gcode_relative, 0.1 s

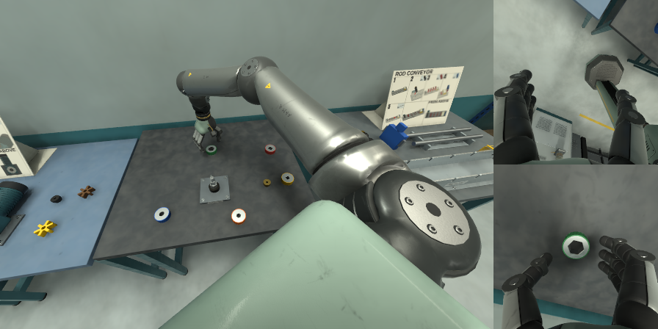R 697 -248 58, 0 0 -100, 0 100 0, 73, tips 0 -47 145, 23 45 146, 0 45 146, -23 45 146. L 343 444 354, 0 0 -100, 0 -100 0, 126, tips 0 76 145, 23 -74 147, 0 -74 147, -23 -74 147. Base. Head -36 50. Camera 117 -44 602, 52 -38 -77, -59 -81 0

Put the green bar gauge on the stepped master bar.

T1 G91 G1 X-0.3 Y0.6 Z-8.3 A0.0 B0.0 C0.0 S67.6
